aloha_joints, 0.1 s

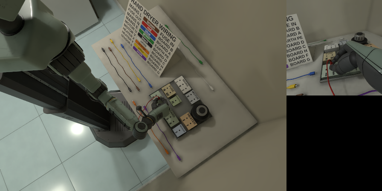R joints 45 -8 109 58 -100 -24, 412 -39 942, -7 71 -70, 99 12 2, 0, tips 21 45 149, 21 70 151, 8 54 75, -14 52 67. Torso joints 750. Base. Camera 396 -329 2045, -7 28 -96, 100 -3 -8
[0.789, -0.135, 1.905, 1.010, -1.753, -0.426, 0.00, 0.021, 0.045, 0.149, 0.021, 0.070, 0.151, 0.008, 0.054, 0.075, -0.014, 0.052, 0.067, 0.750, 0.000, 0.000, 0.000]

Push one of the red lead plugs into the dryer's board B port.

[0.788, -0.135, 1.891, 1.006, -1.745, -0.438, 0.00, 0.024, 0.060, 0.143, 0.024, 0.053, 0.145, 0.008, 0.054, 0.076, -0.014, 0.052, 0.067, 0.750, 0.000, 0.000, 0.000]
